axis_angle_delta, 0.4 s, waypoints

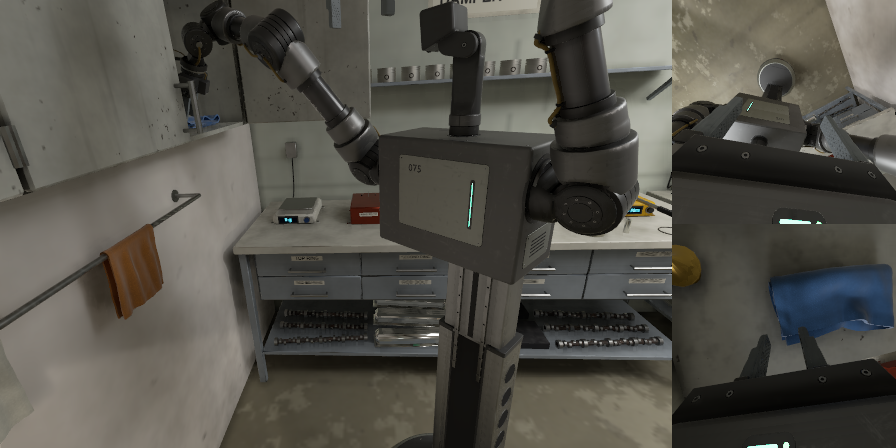R 395 -695 1561, 15 -42 -89, -68 -70 21, 40. L 315 -40 1717, 0 0 -100, 0 -100 0, 110. Camera 764 424 1611, -59 -73 -36, -76 64 -6

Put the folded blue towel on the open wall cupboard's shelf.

right position: 0.6 -2.0 3.1; rotation: 0.82 -0.57 0.00 10.0; gripper: 5.3
left position: -0.1 0.0 0.0; rotation: -0.67 -0.49 0.56 0.1
